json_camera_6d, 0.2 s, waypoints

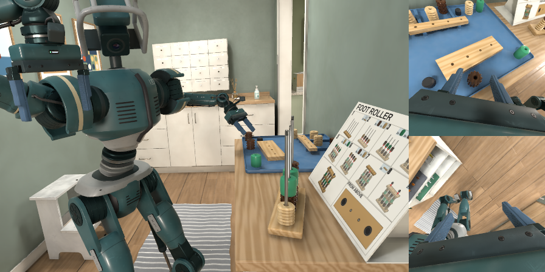R -287 -53 539, 7 97 25, -58 24 -78, 110. L 210 -26 1315, 56 75 -35, -71 22 -67, 62. Base. Camera 408, -7 -97 -25
{"right": {"position": [-0.287, -0.053, 0.539], "rotation": [0.813, 0.088, -0.575, -0.578, 0.239, -0.780], "gripper": 0.110}, "left": {"position": [0.210, -0.026, 1.315], "rotation": [0.429, -0.624, -0.653, -0.706, 0.218, -0.674], "gripper": 0.062}, "base": [0.000, 0.000, 0.000]}

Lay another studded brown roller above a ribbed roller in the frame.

{"right": {"position": [-0.287, -0.053, 0.539], "rotation": [0.813, 0.089, -0.575, -0.578, 0.239, -0.780], "gripper": 0.110}, "left": {"position": [0.210, -0.022, 1.316], "rotation": [0.432, -0.622, -0.654, -0.706, 0.218, -0.674], "gripper": 0.062}, "base": [0.000, 0.000, 0.000]}
